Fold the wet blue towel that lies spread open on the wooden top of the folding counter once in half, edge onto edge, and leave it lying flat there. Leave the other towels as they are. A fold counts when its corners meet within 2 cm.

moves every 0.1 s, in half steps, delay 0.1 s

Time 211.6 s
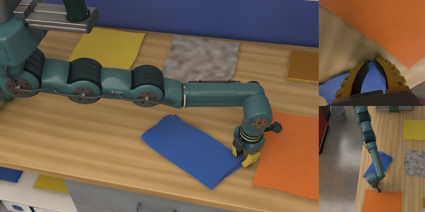C547 R532790456487599509551514415020e469712463

R496506503
hold
hold
R496506501500498500493
R498506500
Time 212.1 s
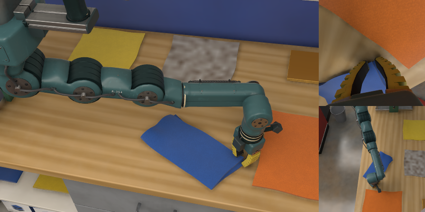C547 R532790456487599509552514416019e469712463

R500506498500500500490
R499504496500500498500
R499504496500500498494
R499504494500500498494
R499504494
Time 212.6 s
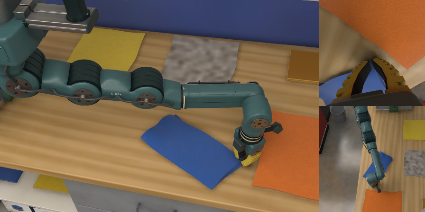C547 R533791455489599508552513416004e468714463

hold
hold
hold
R500502498498500500500
hold
R500500500498500498500
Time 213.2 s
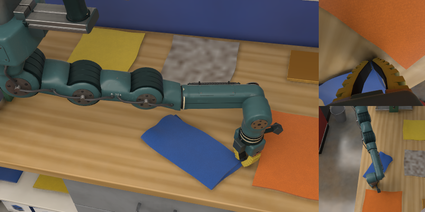C547 R533791455489599508552513415004e468713463

R500496500497500496500
R498494500497500494500
R500492500495500495500
R498494500497500496495
hold
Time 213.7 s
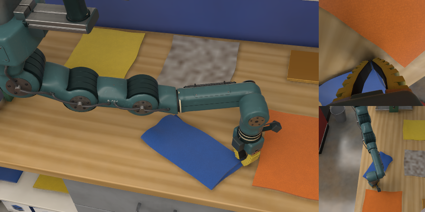C547 R533789455492600505552508415003e464722464

hold
hold
R495472509497498496540
R485446519494496491540
R467452536495496493540
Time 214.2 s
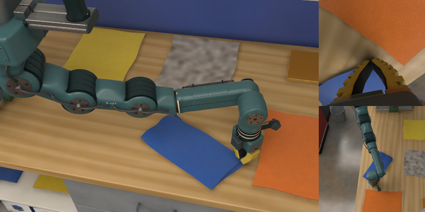C547 R532784456496600503553505416007e459727465

R451468550498496498540
R437476563498496498538
R428482570498496498500
R423490575500496500500
R425492575500496500500
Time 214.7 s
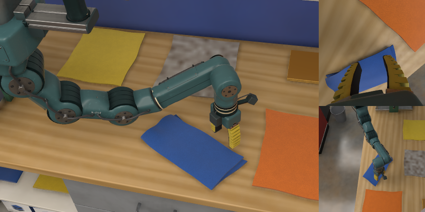C547 R516776472500600500557500418064e443740472

R428498572
R432504571500498502500
R434508569500496502500
R434512567
R434516567500498502500
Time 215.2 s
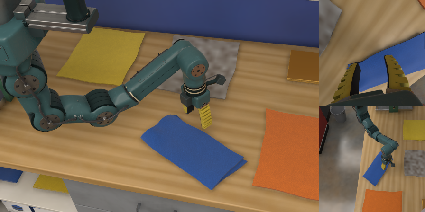C547 R497777491501600500559499419065e426744476

R436518567500496502500
R445518559
R456518543
R477512524
hold
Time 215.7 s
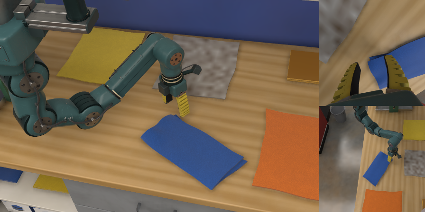C547 R483781506501600499560499420065e417747478

R500500502
hold
R500500500500500500473
R505504495499508496500
R509510493497516492500
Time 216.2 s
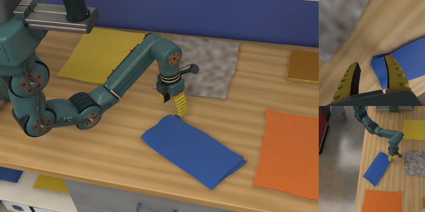C547 R483781507501600500560499420065e417747478

R508514489495520493500
R511514490493522491500
R512514488492522489500
R513512490494522489500
R509512491494520491500
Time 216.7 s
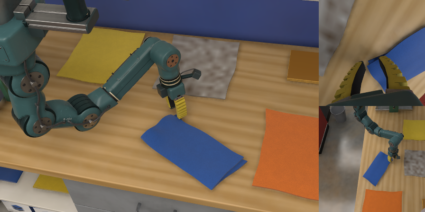C547 R486785504509599493542490410039e416749477

R507508495497514492500
R504504497497508496500
hold
R500500500
hold
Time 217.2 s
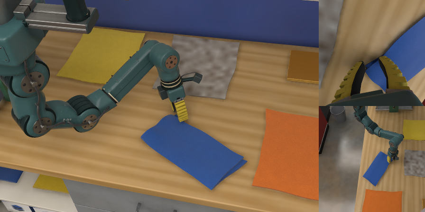C547 R487787502512599489533486406039e415749477

hold
R502504498
R501508496
R501510494
R501512496
R500512500
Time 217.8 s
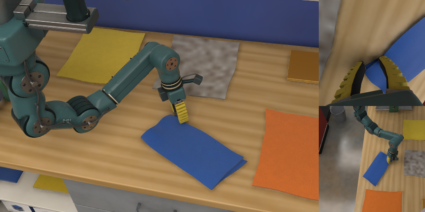C547 R487788501512599490533486406039e415750476

R500510502
R500510500
R500500500
hold
hold
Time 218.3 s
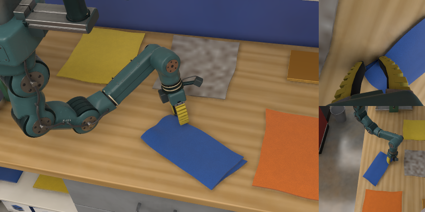C547 R487789502512599490533486406038e415750476

hold
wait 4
R498504500
R500504500500498498503
R502502498502494500507
R503502495502490502500
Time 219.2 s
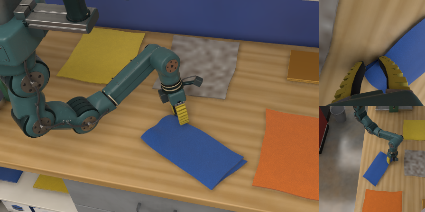C547 R487790502513599490534486407042e415750476

R503504495502490502504
R503502495502490500500
R503502495502490500500
R503504495500494500497
hold
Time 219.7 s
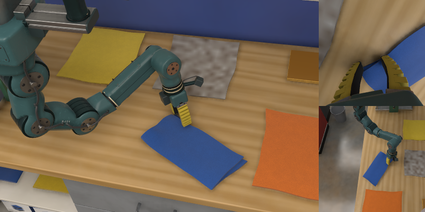C547 R488790501512599494542489410051e415750475

R500504498500500500496
hold
hold
hold
R500504498498498500506
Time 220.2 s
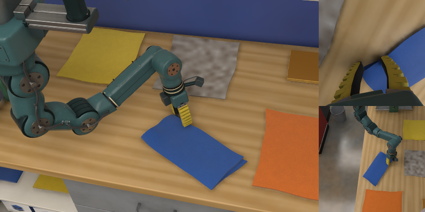C547 R489790501512599494542489410048e415750475

R501504496498496500500
R501504496500494502506
R501504496500494502500
R503504495500494502503
R503504493500494500500
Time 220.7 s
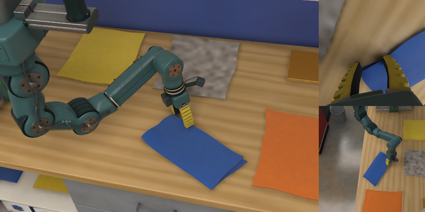C547 R489790500511599495547490412061e416750475

R501504496500496500500
R499504496500498500500
hold
R500504498
hold
R500494500500500500503
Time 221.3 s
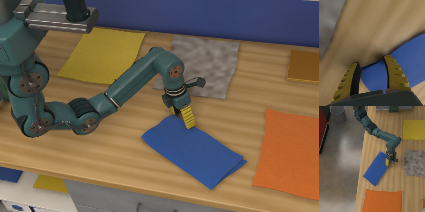C547 R490790499511599496549491413062e416750475

R498476500501498504500
R491460507501494508500
R476460528504488514500
R462472540505486517500
R474488526502492512500
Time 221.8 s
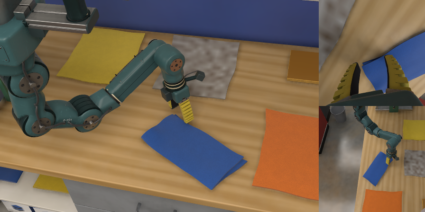C547 R486782503504600499555497416066e418747477

R493496507
R500500500500500502497
R500500500500500502497
R500500500500500500500
hold
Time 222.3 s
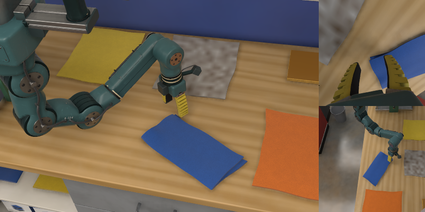C547 R484781505500600499557499418063e418747478

hold
hold
R521502478500496500496
R541502455502494500500
R553502441502494500500
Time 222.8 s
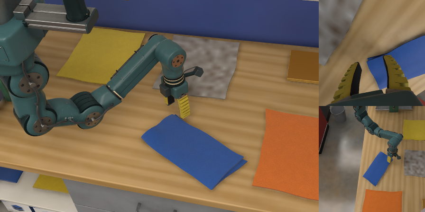C547 R488781501500600500559500419060e421746477

R555502437500492500500
R556502434500490500500
R556502434500490500500
R556502434500492498500
R557502436500492498500
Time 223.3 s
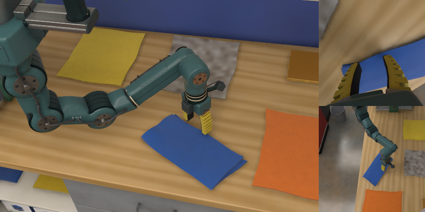C547 R504782482499600501565501424060e432743473

R548500446500494498500
R536500460498496498500
R519502479498496500500
Re500482498
hold
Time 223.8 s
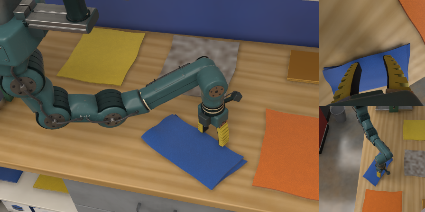C547 R512782473499600501568501427060e439739471

R498500500
R504500497502500498467
R522500484506496499500
R540500469511490502500
R553502461515488504500
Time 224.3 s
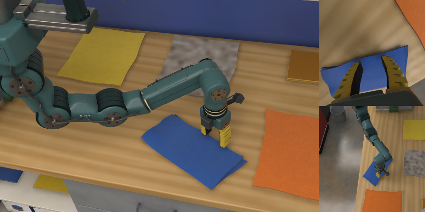C547 R516783470499600505571504430040e443736469

R557506461514486502500
R557508461514486502500
R555510461514488502500
R545512466
R535514476
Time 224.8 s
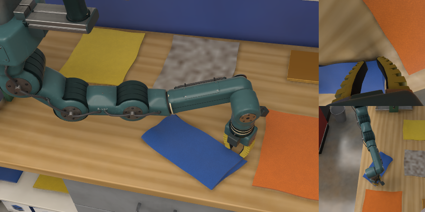C547 R531785459495598517578515439028e460722462

R519512489
hold
hold
hold
hold
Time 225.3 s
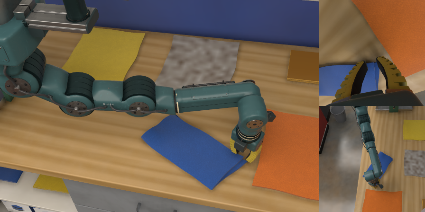C547 R533787458495598517578514439028e463719462

R500504500500498500500
R500510500
R500512500
R500512500
R502510500
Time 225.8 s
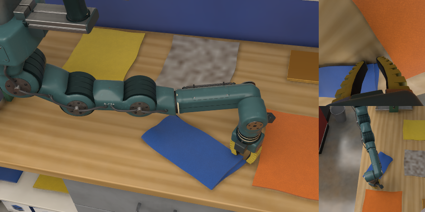C547 R533789458495598517578514439028e463719462

R502510500
R500512500500500500497
R500500500
hold
hold
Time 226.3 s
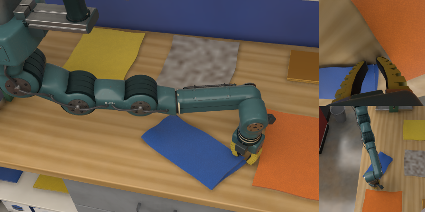C547 R534790458495599517578514439026e464719462

hold
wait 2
R498500500500500500494
R500502498500498502500
R499504496500496502490
R503502495500494502495
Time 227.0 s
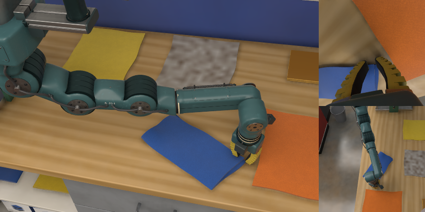C547 R534790458494598517579515440020e465718462

R501502496502494502497
R505500495502494502500
R503502495500492502491
R502500498500492502500
hold
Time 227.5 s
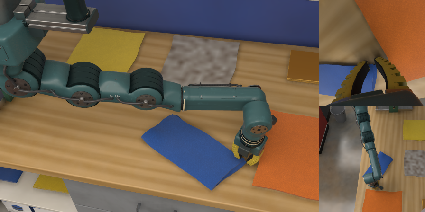C547 R535790457491598517582517446018e469711461

hold
hold
R500500500
hold
hold
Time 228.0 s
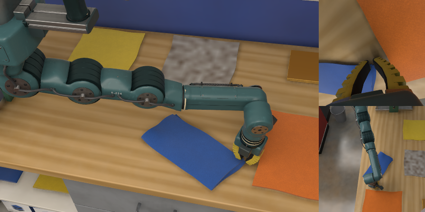C547 R534790456491598517583517447010e469711461

hold
R500484502498502498540
R499466504496504499540e471544507
R489462510489508496540
R484464517481514493540
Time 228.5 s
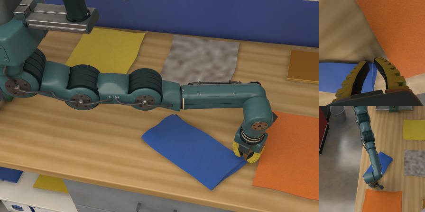C547 R534785457493599515582514444029e464719462

R479472524478516491534
R481482523483514493500
R486492516489510496500
hold
hold
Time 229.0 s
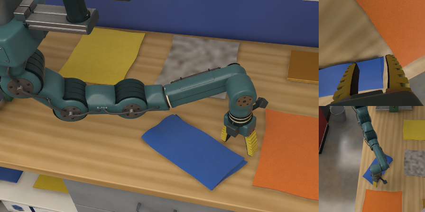C547 R530780462500600500575500434070e455728468

hold
hold
R485476521500500500522e489496508
R470450541e478500518
R462442555
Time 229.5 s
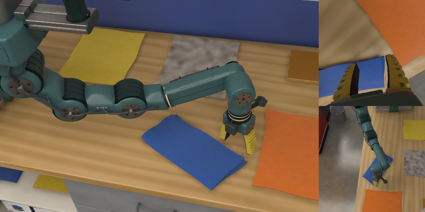C547 R528776465501600500575500434078e453727470

R456444558498500502500
R453444562
R451450564
R449456565
R448458569
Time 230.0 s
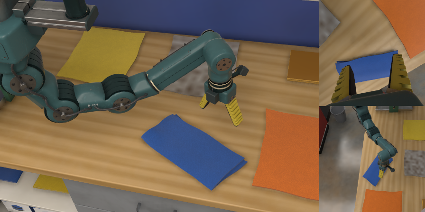C547 R515761482501600499575499434092e443726477

R446460571
R445462572
R443466574
R443472574
R451478564
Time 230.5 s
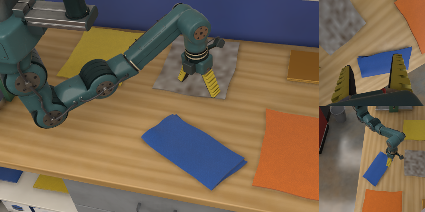C547 R500750502501600499575499434092e431716482

R461486549
R478494526
R493498509
hold
R500500500
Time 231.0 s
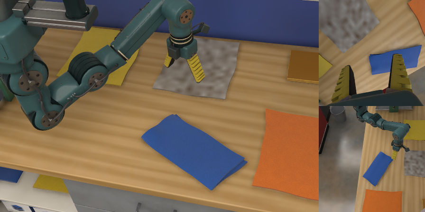C547 R494748510500600499575500434092e428714484

hold
hold
hold
hold
hold
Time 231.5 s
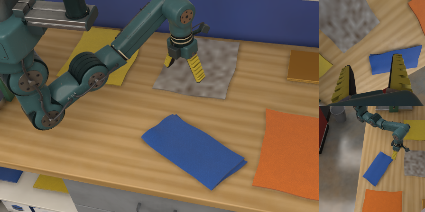C547 R494748510500600500575500434092e428714484

hold
hold
hold
hold
hold
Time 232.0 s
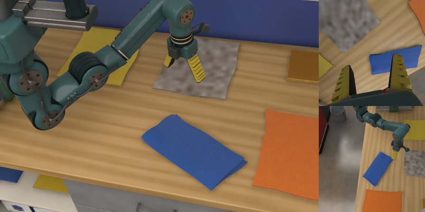C547 R494748510500600500575500434092e428714484

done
